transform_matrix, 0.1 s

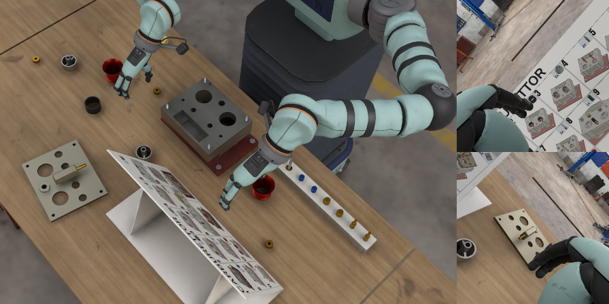R 561 -112 953, -1 0 -100, 100 1 -1, 58, tips 12 4 104, 18 74 105, 3 75 105. L 616 305 1091, 0 0 -100, -100 4 0, 81, tips 13 10 103, 18 -89 104, 3 -90 105. Base. Camera 1048 630 2143, -38 -33 -86, -73 68 6
right matrix: -0.011 1.000 -0.007 0.561 1.000 0.011 0.001 -0.112 0.001 -0.007 -1.000 0.953; gripper: 0.058; thumb: 0.012 0.004 0.104; index: 0.018 0.074 0.105; middle: 0.003 0.075 0.105
left matrix: -0.043 -0.999 -0.003 0.616 -0.999 0.043 -0.005 0.305 0.005 0.003 -1.000 1.091; gripper: 0.081; thumb: 0.013 0.010 0.103; index: 0.018 -0.089 0.104; middle: 0.003 -0.090 0.105
base: 0.000 0.000 0.000

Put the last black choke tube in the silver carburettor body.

right matrix: 0.031 1.000 -0.002 0.586 1.000 -0.031 0.000 -0.148 0.000 -0.002 -1.000 0.949; thumb: 0.013 0.003 0.104; middle: 0.003 0.074 0.105
left matrix: -0.043 -0.999 -0.003 0.616 -0.999 0.043 -0.004 0.305 0.004 0.003 -1.000 1.091
